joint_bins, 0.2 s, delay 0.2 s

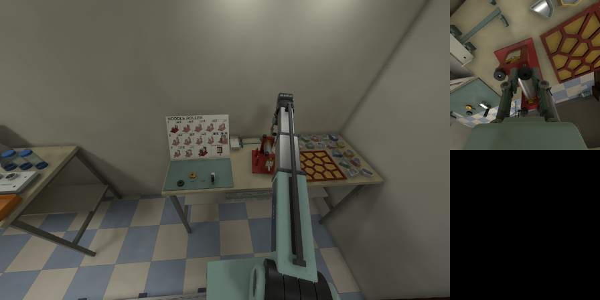R joints 16 100 159 159 0 -100 -168, 788 -206 195, 0 0 -100, -46 -89 0, 26. Torso joints 605. Base. Camera 37 165 791, 72 -5 -69, -6 -100 0

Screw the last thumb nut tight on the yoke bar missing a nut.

128 128 128 128 128 128 128 36 128 128 128 128
